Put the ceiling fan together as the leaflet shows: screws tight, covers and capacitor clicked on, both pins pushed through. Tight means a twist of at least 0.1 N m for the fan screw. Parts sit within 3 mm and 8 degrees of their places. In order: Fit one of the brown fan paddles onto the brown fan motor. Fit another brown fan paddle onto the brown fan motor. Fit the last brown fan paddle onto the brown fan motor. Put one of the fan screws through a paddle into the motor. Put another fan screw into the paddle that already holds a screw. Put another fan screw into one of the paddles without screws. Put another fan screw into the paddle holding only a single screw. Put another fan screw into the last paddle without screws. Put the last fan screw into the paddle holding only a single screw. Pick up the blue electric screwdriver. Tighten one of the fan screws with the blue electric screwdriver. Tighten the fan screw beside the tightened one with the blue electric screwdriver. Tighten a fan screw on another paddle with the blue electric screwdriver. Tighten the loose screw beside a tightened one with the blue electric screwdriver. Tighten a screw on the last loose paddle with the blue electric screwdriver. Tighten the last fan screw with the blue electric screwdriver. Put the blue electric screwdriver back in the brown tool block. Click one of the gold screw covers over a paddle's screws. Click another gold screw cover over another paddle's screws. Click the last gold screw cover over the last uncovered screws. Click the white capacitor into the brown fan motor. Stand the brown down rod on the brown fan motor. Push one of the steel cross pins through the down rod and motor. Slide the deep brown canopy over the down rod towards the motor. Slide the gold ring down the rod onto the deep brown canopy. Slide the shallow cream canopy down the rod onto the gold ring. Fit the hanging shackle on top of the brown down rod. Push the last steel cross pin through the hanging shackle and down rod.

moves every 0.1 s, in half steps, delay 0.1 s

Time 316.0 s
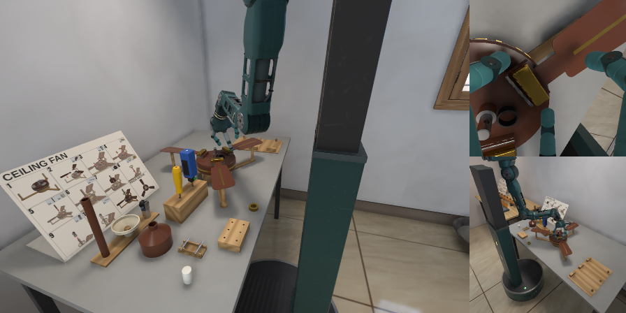C524 R493592499527593527592483466090t500446652i546527652m454527652e517541416

R498500497495500506500t500505500i495497500m505497500
R496498495485500514500t500511500i490494500m510494500
R494498495480502520500t500512500i490494500m510494500
R494498495478502524500t500512500i490494500m510494500
R492500493476500525500t500512500i490494500m510494500
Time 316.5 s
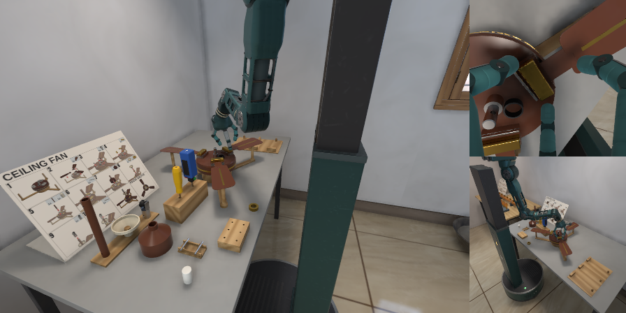C524 R491592498515598515594491467066t500459653i536521653m464521653e517541420

R494498492476500525500t500512500i490494500m510494500
R495498494482500519500t500512500i489494500m510494500
R498498497487500512500t500512500i489494500m511494500
Rt500512500i489494500m511494500
Rt500512500i489494500m511494500
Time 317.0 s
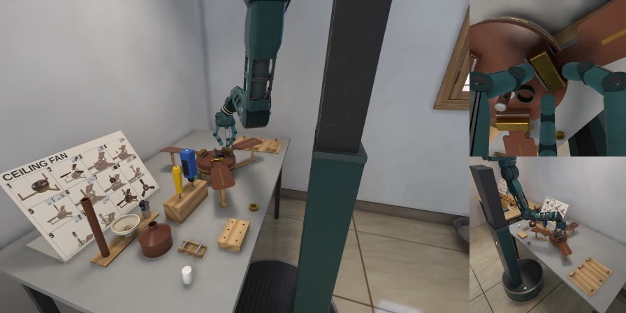C524 R490591496500600500595500468030t500478653i521512653m479512653e518539425

Rt500511500i489494500m511494500
Rt500506500i495497500m505497500
Rt500504499i495497499m505497499
Rt500504498i495497497m505497497
Rt500501500i499499500m501499500
